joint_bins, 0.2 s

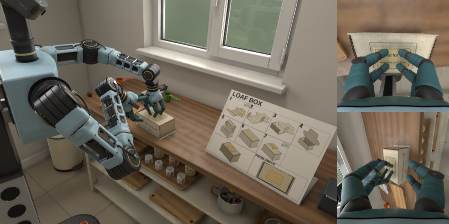R joints 30 19 -56 131 -3 -104 -127, 451 -41 170, 73 4 -68, -68 -8 -73, 63, tips 18 -40 131, 19 39 131, -19 39 131, -19 -39 131. L joints 90 10 -105 66 91 -74 155, 561 32 90, 10 1 -99, 14 -99 0, 19, tips 19 18 129, 19 -16 129, -19 -16 129, -19 16 129. Torso joints 687. Base. Camera -47 -911 718, 52 71 -48, 81 -58 2

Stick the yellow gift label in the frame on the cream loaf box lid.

128 128 128 128 128 128 128 144 128 128 128 128 128 128 128 128 128 128 128 128 129 128 129 127 129 126 127 7 128 128 128 128 127 128 128 127 128 128 129 128 128 128 128 128
